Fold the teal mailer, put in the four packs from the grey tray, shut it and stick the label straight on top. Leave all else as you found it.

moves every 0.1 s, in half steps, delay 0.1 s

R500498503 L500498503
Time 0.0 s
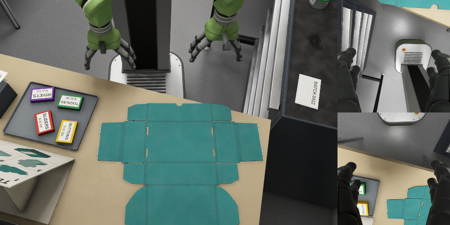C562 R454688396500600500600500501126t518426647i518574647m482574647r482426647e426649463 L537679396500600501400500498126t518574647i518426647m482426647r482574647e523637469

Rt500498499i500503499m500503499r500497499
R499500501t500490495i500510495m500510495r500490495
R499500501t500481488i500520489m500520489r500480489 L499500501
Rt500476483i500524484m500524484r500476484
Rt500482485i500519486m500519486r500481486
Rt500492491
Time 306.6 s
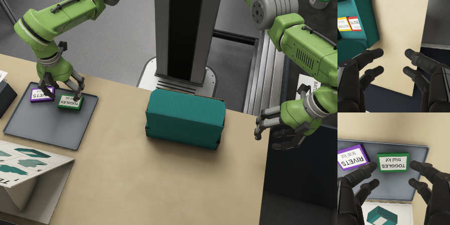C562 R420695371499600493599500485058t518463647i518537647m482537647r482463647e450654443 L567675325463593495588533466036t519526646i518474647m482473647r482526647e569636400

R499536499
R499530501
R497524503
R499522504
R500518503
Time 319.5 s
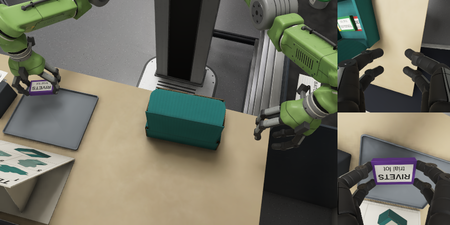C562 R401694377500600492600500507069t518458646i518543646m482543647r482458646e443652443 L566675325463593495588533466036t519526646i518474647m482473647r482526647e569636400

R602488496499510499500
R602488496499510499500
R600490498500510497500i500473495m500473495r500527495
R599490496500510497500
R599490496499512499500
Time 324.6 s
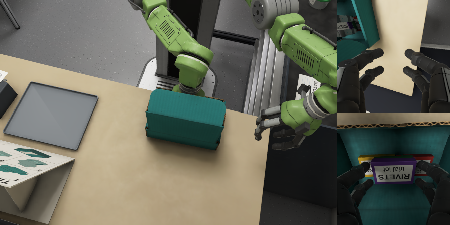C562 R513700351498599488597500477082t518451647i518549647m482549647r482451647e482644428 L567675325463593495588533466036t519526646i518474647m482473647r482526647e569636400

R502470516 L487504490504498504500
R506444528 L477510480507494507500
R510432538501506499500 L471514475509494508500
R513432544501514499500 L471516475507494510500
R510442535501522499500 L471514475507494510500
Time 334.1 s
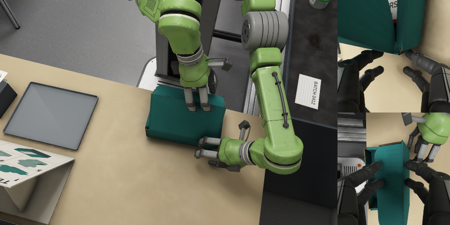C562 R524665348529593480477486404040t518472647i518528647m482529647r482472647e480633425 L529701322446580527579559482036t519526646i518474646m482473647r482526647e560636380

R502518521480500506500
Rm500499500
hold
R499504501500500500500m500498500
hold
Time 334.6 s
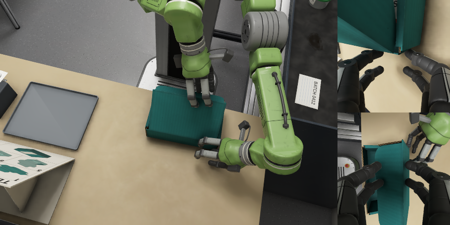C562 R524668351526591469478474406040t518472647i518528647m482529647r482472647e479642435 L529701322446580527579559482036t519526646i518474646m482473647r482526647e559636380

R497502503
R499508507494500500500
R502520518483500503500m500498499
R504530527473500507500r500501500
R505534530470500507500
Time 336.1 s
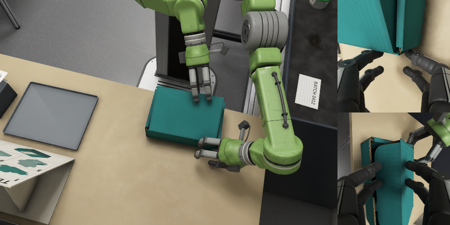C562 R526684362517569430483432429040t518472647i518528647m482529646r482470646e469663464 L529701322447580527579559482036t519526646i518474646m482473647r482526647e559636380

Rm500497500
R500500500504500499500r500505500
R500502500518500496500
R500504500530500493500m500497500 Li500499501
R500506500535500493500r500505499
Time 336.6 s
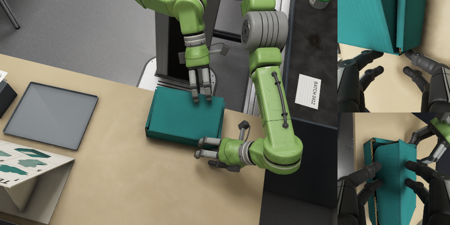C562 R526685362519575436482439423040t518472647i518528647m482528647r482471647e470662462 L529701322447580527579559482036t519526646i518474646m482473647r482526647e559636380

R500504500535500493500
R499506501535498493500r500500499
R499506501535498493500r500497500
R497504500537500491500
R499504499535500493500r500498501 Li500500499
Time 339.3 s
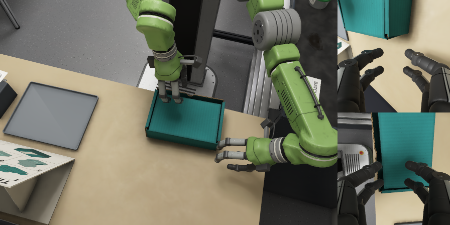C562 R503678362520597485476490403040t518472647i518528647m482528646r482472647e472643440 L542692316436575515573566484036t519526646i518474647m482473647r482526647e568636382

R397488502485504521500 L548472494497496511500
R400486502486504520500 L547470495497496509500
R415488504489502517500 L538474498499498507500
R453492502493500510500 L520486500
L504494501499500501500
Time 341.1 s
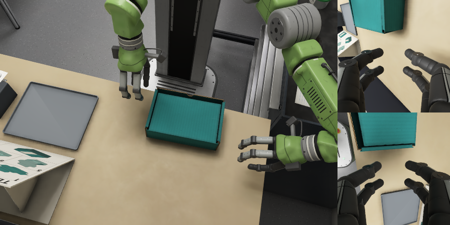C562 R478675362503596473477475406040t518472647i518528647m482528646r482472647e466647450 L554686315429569512568572485036t519526646i518474647m482473647r482526647e577631382

B450494501
B446493501
B447493501
B455494500
B467496500
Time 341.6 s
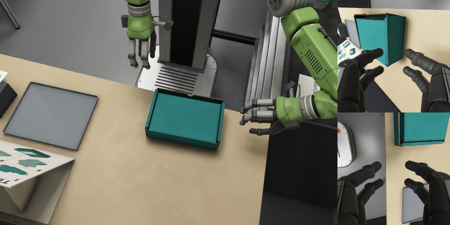C562 R483674391503596472477474406040t518472647i518528647m482528646r482472647e470647476 L559684343429569511567572485036t519526646i518474647m482473647r482526647e581631408

B482498500
hold
hold
hold
hold
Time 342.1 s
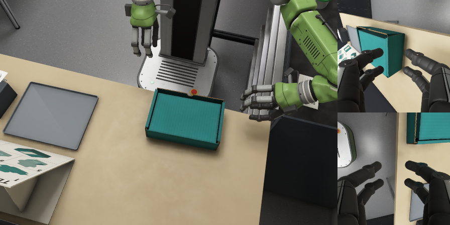C562 R484675398503596473477474406040t518472647i518528647m482528646r482472647e472647485 L560685351429569511568572485036t519526646i518474647m482473647r482526647e582631417

hold
hold
hold
hold
hold
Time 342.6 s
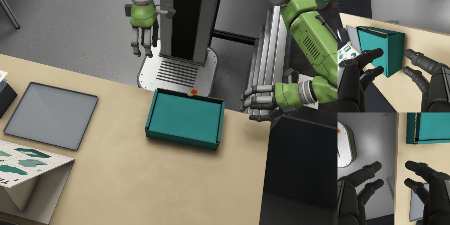C562 R484674399503596473477474406040t518472647i518528647m482528646r482472647e472647485 L560685352429569511568572485036t519526646i518474647m482473647r482526647e582631417

R460498483494502503500t500505500i500495500m500495500r500505500
R423496470486506506500
R408494465482506507500t500505500i500495500m500495500r500505500
R405494466483506509500t500505500i500495500m500495500r500504500
R408494463483508509500t500506498i500491497m500492497r500509497
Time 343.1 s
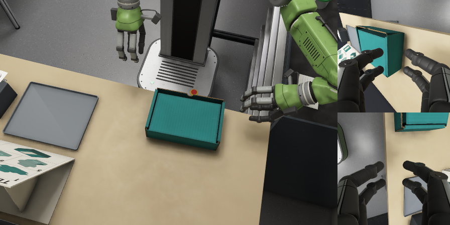C562 R471674392499594465475466409031t518477647i518524647m482524646r482477647e469649484 L560685351429569511568572485036t519526646i518474647m482473647r482526647e582631417

R411496463483508509500t500502500i500498500m500499500r500502500
R413496463482506510500t500504499i500494499m500495499r500506499
R413496463482506510500t500509497i500488496m500488496r500512496
R409494464482506510500t500499501i500502501m500501501r500498501
R409494467482508510500
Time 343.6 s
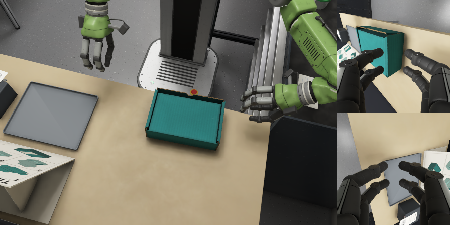C562 R446673381489587453473452417013t518485645i518514645m482515644r482486645e464652479 L560685351429569511568572485036t519526646i518474647m482473647r482526647e582631417

R406496470482508510500t500494502
R406498475480506509500
R404500487479506510500
R402504499477506512500
R404510515475504512500
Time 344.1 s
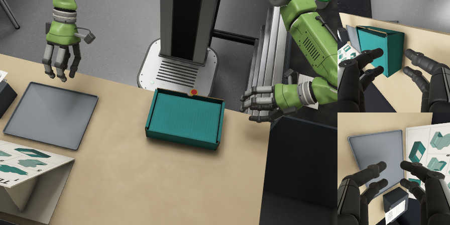C562 R418673373478576439473435429023t518480647i518520647m482519646r482480647e456656478 L560685351429569511568572485036t519526646i518474647m482473647r482526647e582631417

R408516531473502510500
R413520546473502510500
R416524557476502510500
R421526563476502510500
R426526564476502510500
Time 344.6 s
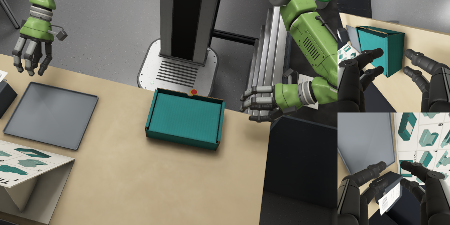C562 R396677381472560425478420444024t518480647i518520647m482520647r482480647e455663489 L560685351429569511568572485036t519526646i518474647m482473647r482526647e582631417

R426526564476500510500
R428526564476500510500
R426526564476502510500
R428524561477502509500
R455514540486500506500
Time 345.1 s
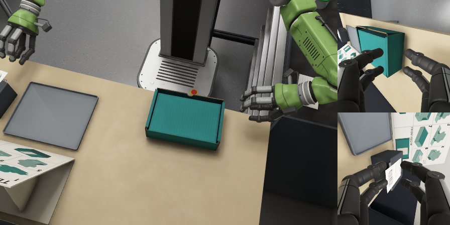C562 R376684398467540414485408463024t518480647i518520647m482520647r482480647e457670499 L560685351429569511568572485036t519526646i518474647m482473647r482526647e582631417

R486504514
hold
hold
hold
hold
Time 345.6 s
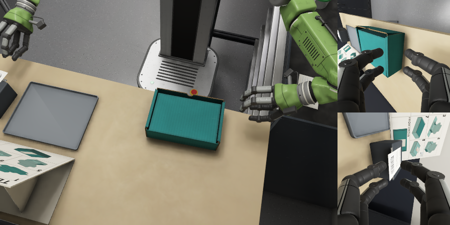C562 R370686403466534412487406469024t518480647i518520647m482520647r482480647e456671500 L560685351429569511568572485036t519526646i518474647m482473647r482526647e582631417

hold
R501500501
hold
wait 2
R493514493486500506500e499494499
R484528487470500510500
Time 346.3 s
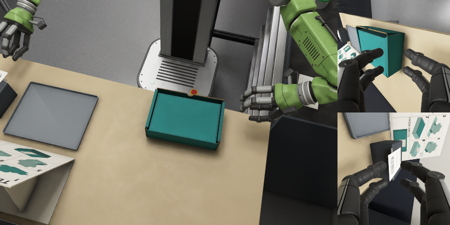C562 R370686403466534412487406469024t518480647i518520647m482520647r482480647e456671500 L560685351429569511568572485036t519526646i518474647m482473647r482526647e582631417

R477534486466500512500
R474532486469500512500
R477520480477502509500
R483510475489502506500
R486502469
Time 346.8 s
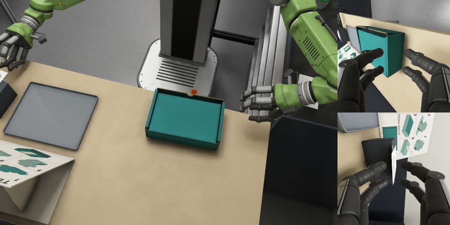C562 R365692398465507407497400494024t518480647i518520647m482520647r482480647e451674497 L559685351429569511568572485036t519526646i518474647m482473647r482526647e582630417

R487498470
R491498483
R499500496
hold
hold
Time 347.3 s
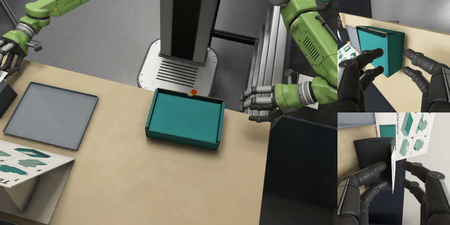C562 R362693391464505407498400495024t518480647i518520647m482520647r482480647e447673493 L560685351429569511568572485036t519526646i518474647m482473647r482526647e582630417

hold
hold
Rt500505500i500495500m500495500r500505500 Lt500495500i500506499m500505500r500494500
L500498503t500489500m500511500r500489500
Rt500505500i500494500m500495500r500506500 Li500506500m500511500r500493500
Rt500505500i500494500m500495500r500506500 Lt500495500i500505500m500505500r500494500
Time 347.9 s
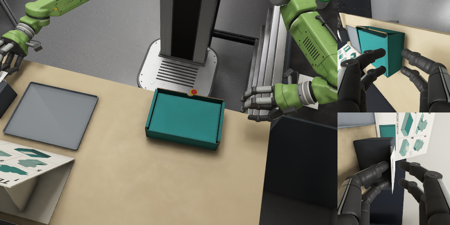C562 R362693391464505407498400495015t518485647i518516647m482516647r482484647e447673493 L560685351429569511568572485024t519519647i518479646m482480647r482520647e582630417

Rt500505500i500494500m500495500r500506500 Lt500498500i500505500m500503500
Rt500505500i500494500m500495500r500506500 Li500502499m500502499r500498499
Rt500505500i500494500m500495500r500506500 Lt500495498i500506497m500508497r500493497
Rt500505500i500494500m500495500r500506500 Lt500499500i500501500m500501500r500498500
R501492507497500500500t500505500m500495500 L496496501503492497500t500497499i500505499m500504499r500495499
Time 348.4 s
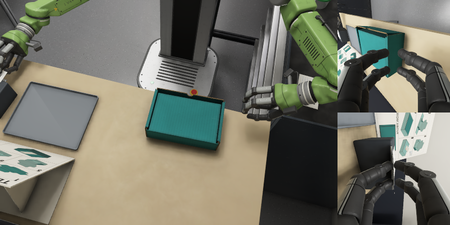C562 R362693391464505407498400495000t518492647i518508647m482509647r482493647e447673493 L560685351429569511568572485012t519513646i518485645m482488645r482513645e582630417

R506476517t500502498i500495497m500496498r500505497 L489492497506480491500t500495498i500509497m500508497r500491497e486520520
R509454525t500506496i500488494m500490495r500513493e509498508 L483490497508470489500t500502501i500499501m500497501r500503501e480528528
R510430530504500499500t500510494i500483490m500486492r500518489e523498520 L483488497508468489500i500496502m500495502
R520422520508500497500i500485492r500517491 L482488496508468489500
R542432502508500497500 L480490492508466489500r500503501
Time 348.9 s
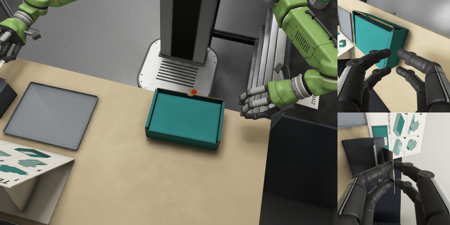C562 R364681396464507407497400494000t518494646i518505646m482506646r482494646e450672496 L556683350434575500575566506012t519514646i518486646m482487646r482514646e579635423

R566454484506498497500 L482492490508466489500
R582476471504496499500 L483490489508468489500
R590490462504496499500 L482490490508468489500
R590492460 L480490492507468487500
R590492460501496499500 L480488495508468486500
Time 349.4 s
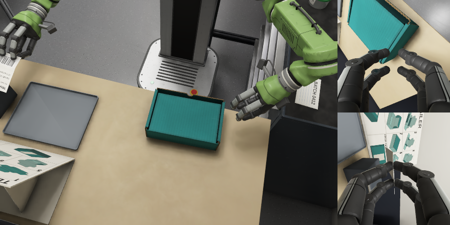C562 R384673389466513407495401488000t518494646i518505646m482506646r482495646e460671500 L551681346445582487575556535014t519515647i518485646m482486646r482515647e573637429

R587492460504496499500 L482488493510468487500
R590492460504496499500 L480488492508468489500
R593496460504496499500 L480488492508466489500
R596498462504496499500 L480490495508468489500
R599498465503496500500 L482490493507468487500
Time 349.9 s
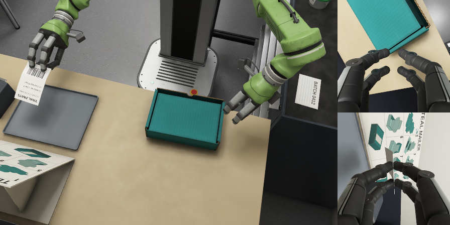C562 R409672378469517407494401484000t518494646i518505646m482506646r482495646e466669503 L546678343460590480566543562014t519515647i518485646m482486646r482515647e567636431

R600498467503496500500 L480490492508468486500
R599498468503496497500 L479490493510468487500
R596498471503496497500 L479490493508468489500
R595498475503496500500e503492489 L480490492507466487500e487494493
R596498479503496500500 L480490492508466486500
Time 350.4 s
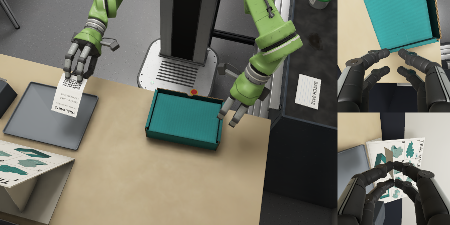C562 R436672368472520406494402481000t518494646i518505646m482506646r482495646e468666503 L541676341478595478548530582014t519515647i518485646m482486646r482515647e561632429

R597500481504496499500 L482490490510468487500
R597502484503496497500 L482490490508468489500
R599502488503494497500 L480488492507468487500
R599504493504494499500 L486490494507476490500
R596504496 L493492499503488494500
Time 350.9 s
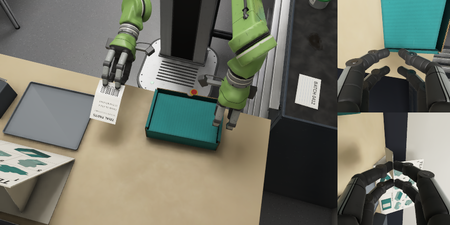C562 R463672364475523406493403478000t518494646i518505646m482506646r482495646e469666499 L536674338496598483524518595014t519515647i518485646m482486646r482515647e554626424

R598506495503496500500
R600508492504494499500
R599508491
R593506493503496500500
R585506496
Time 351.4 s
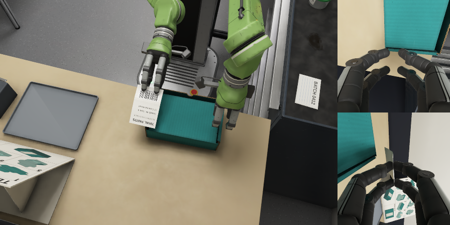C562 R490674361478526406494403475000t518494646i518505646m482506646r482495646e474667492 L536674337498599483521517596014t519515647i518485646m482486646r482515647e552624423

R575508498501498499500
R568512497
R565514497
R549510498
hold
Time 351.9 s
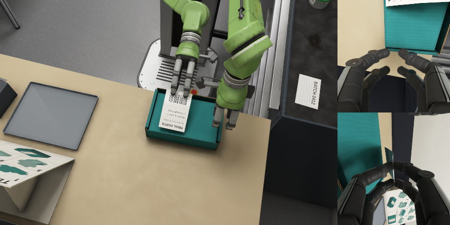C562 R510678360479527406494404474000t518494646i518505646m482506646r482495646e482665485 L536674337498599483521517596014t519515647i518485646m482486646r482515647e553624423

R503500503
L497498503
hold
hold
hold
R497498503 L501500501
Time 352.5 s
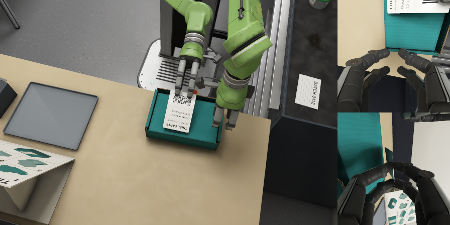C562 R511678360479527406494404474000t518494646i518505646m482506646r482495646e483665484 L536674337498599483521517596014t519515647i518485646m482486646r482515647e552624422

hold
hold
hold
R500504506500498500500t500511495i500487494m500487494 L469502503503500500500
R501512507 L438506503506500500500
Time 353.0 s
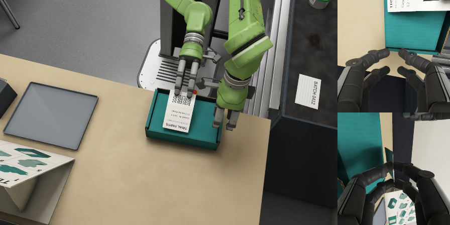C562 R511678360479527406494404474000t518494646i518505646m482506646r482495646e483665484 L536674337498599483521517596014t519515647i518485646m482486646r482515647e553625422

R500516506501498499500 L426506501504500499500e466492481
R497514506 L426508501504500499500e463496481
R499512507503498500500e499498501 L426508504506500500500e462492479
R501510507506498500500 L428506502506500500500e462488479
R500512508506500500500e499496499 L428506502504500499500e460490478
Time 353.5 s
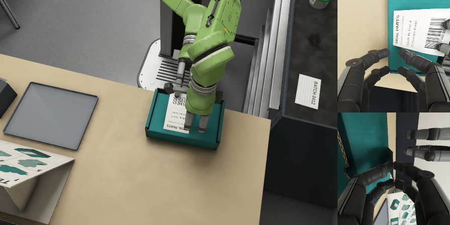C562 R512682361481529406494404472000t518494646i518505646m482506646r482495646e483667486 L516677337498599489521511597014t519515647i518485646m482486646r482515647e543622417

R500514508504500499500e500498500 L434512505504500499500
L458518506
R500500503501500499500 L486534509
L500540508
L503538508
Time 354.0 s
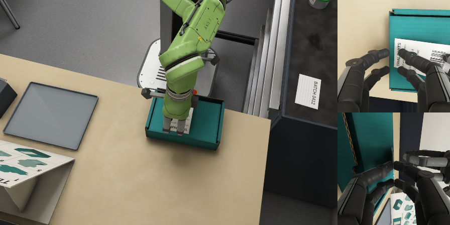C562 R512685362482532407493405469000t518494646i518505646m482506646r482495646e482666486 L505683338500600492521508597014t519515647i518485646m482486646r482515647e536621414

L503532508
R499498499 L501524504
L500518503
L501514504
R499496501 L500508506
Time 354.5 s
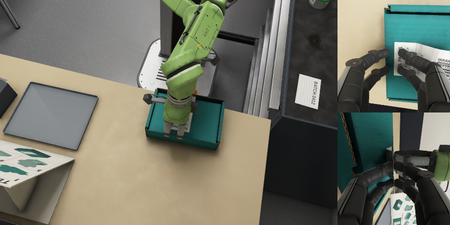C562 R512685361482532407493405469000t518494646i518505646m482506646r482495646e482666486 L505691339499600492521508597014t519515647i518485646m482486646r482515647e536625415

hold
hold
hold
R500496503t500505497i500492496m500493497r500508496 Lt499501500
R500492503t500499500i500499500m500499500r500501500
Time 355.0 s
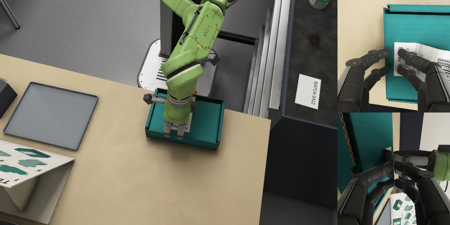C562 R512684361482532407493405469000t518494646i518506646m482506646r482495646e482666485 L505691339499600491521509597013t519514646i518485646m482486646r482514646e536626415

R500488503i500501500m500501500r500499500 Lt499502500
R500488503t500499500i500502500m500502500r500499500 Lt500502501
R501488501t500499499i500502499m500502499r500499499
R500486503t500498499i500503500m500503500r500499499 Lr500501501
R501486507t500492499i500510500m500509500r500492498
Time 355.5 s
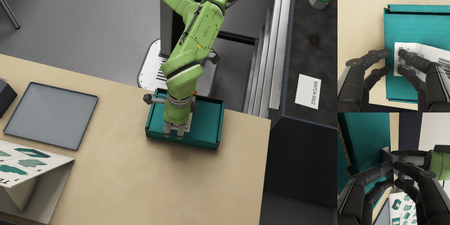C562 R512682361481532407493405468002t518490647i518508646m482508646r482490647e483665485 L505691339499600491521509597014t518515646i518485646m482486646r482515646e536626415

R503488511t500486499i500515500m500514500r500485498 L501506504
R503490520t500481499i500517501m500517501r500481498
R505492530t500484499i500513501r500485498
R505496541t500490499i500507500r500491498
R500496548i500497499m500498500r500498498
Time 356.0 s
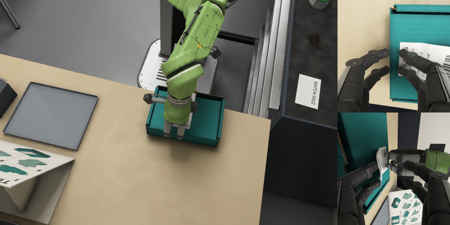C562 R512680365482532407493405469045t518465646i518526647m482526647r482465647e482665488 L505691339499600492521508597015t518516647i518485646m482486646r482515647e536626415

R488498552t500507500i500489498m500491498r500510499
R475498548t500513499i500484496m500485496r500517498
R479500530t500515498i500483495m500484495r500519497 Lt501500501
Ri500490496m500490497r500512498
Ri500495499m500495499r500505500
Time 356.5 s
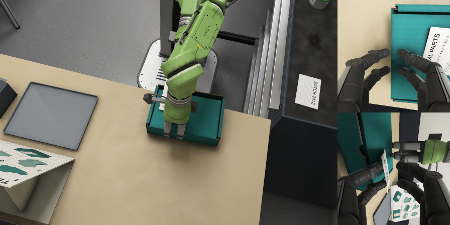C562 R509679376482532407493405469016t518478644i518510643m482511643r482481643e476667497 L505691339499600491521509597014t518515647i518485646m482486646r482515647e536626415

Rt500501501i500500502m500500502r500499502
Rt500499502i500502503m500502503r500496503
Ri500503502m500503502
Ri500503502m500502502 L499496501
Rm500502501 L500478500
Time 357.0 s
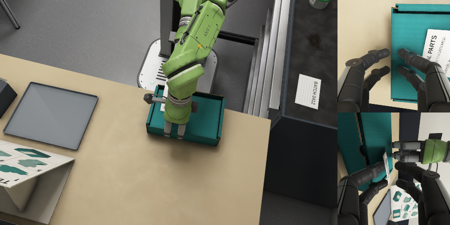C562 R509680376482532407493405469015t518479646i518510644m482511645r482480646e476667497 L505691339499600492521508597014t519515647i518485646m482486646r482515647e536626415

R500496497 L501460501t500500499
R503488494 L504450510t499500499
R507486487 L504450516
R510490479i500501500m500501500 L503452514
R507498473t500499501 L502466510
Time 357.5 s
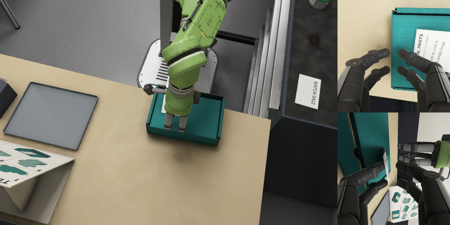C562 R510678373482532407493405469017t518479646i518512646m482513646r482480646e477667495 L506680340499600491521509597014t518515647i518485646m482486646r482515647e537623416

R507500470 L501482504r500500499
R507500470r500499501
R508500472
R507500479m500501501r500499500
L499498504
